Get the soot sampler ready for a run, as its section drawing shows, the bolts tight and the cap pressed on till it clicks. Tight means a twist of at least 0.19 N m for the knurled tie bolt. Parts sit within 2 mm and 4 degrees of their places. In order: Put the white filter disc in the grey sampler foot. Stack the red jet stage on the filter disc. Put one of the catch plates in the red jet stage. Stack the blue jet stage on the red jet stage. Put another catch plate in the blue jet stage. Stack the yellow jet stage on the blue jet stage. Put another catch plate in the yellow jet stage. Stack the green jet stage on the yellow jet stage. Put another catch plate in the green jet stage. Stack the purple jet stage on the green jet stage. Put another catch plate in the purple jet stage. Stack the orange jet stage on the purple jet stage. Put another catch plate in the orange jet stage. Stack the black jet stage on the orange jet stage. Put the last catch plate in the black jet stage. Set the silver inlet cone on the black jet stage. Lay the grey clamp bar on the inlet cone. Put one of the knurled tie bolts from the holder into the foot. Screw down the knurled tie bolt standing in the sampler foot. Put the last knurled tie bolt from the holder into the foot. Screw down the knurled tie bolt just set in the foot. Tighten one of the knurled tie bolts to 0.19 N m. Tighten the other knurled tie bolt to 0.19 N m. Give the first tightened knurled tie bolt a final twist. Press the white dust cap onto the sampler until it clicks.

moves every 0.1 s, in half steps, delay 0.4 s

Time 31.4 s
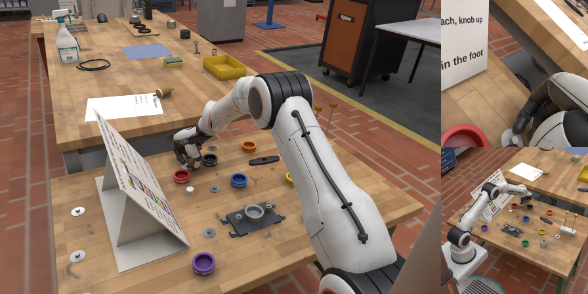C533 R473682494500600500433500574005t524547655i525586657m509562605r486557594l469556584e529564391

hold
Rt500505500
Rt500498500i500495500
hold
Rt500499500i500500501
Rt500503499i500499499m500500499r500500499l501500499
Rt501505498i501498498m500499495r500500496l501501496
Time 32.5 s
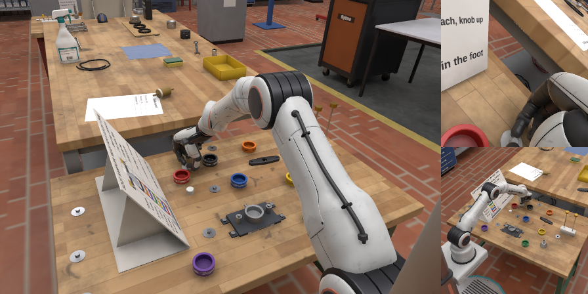C533 R473682494500600500433500574000t524550655i526580657m509562605r486557594l470556584e529564391

R501486497m500501496r500501496l500500497
R501484497m500501499
R502482499r499501499l500499500
R502480499i500498500
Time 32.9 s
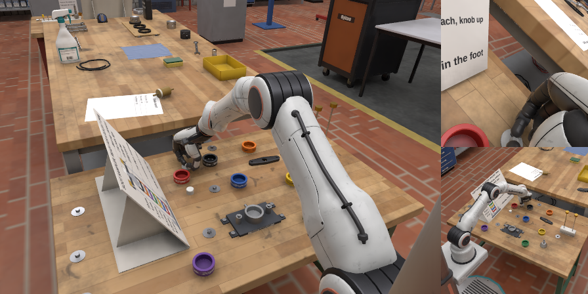C533 R473681494500600500433500574000t525551654i527579656m509561599r486557588l470557579e529564390

R502480499m500500501r500501501
R501480497t500502500
R501484497i500498499
R499486498
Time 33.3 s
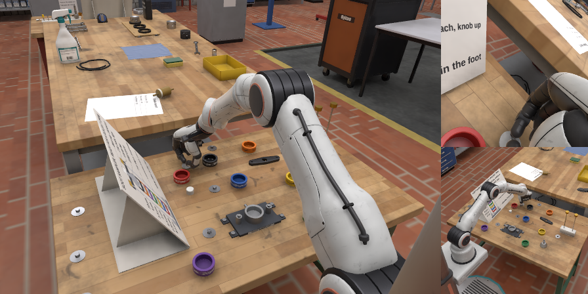C533 R473678493500600500433500574000t525552654i527579656m509562596r486558585l469557577e529563390

Rt500503499
R502496499
hold
hold
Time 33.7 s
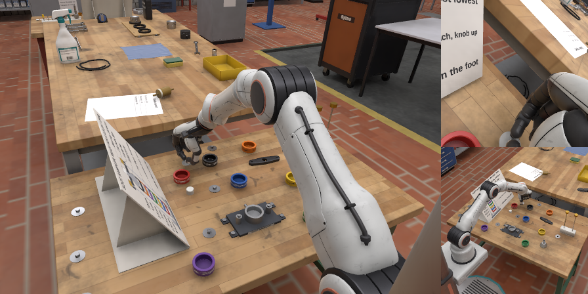C533 R473675493500600500433500574000t525552655i526579657m509562596r486559586l469557577e530561389

R502498499500502500500
R503496496500504500500
R504492495500510500500
R504490495500514500500
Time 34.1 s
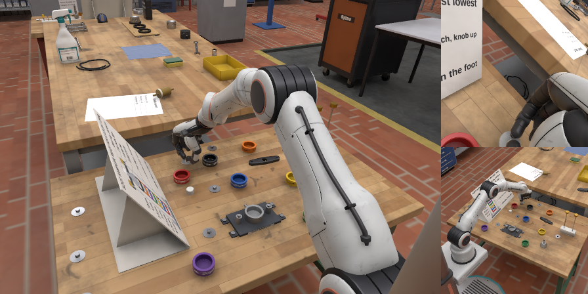C533 R473674493501600500433500574000t524552655i526579657m509562596r486559586l469557577e530560389

R504488495500518500500
R507486492500524500500
R509482491502528499500i500497499
R510482490501530497500m500500499r499500499
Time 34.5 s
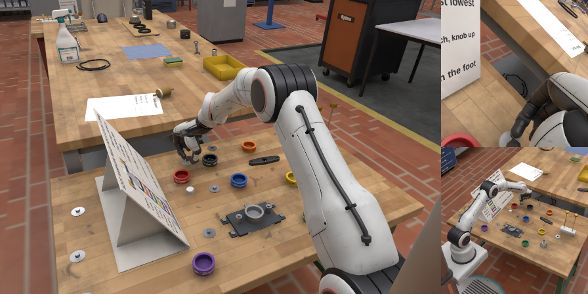C533 R473674493500600500436500577000t524552655i526579657m509562596r486559586l469557577e530559388

R510482492499530498500i501496498m500501498r499501498l501501499
R510482492500532500500t500504498m500501497r500501497l501501498
R512482489501532497500m500501497r500501497
R515482485501530497500l500501498
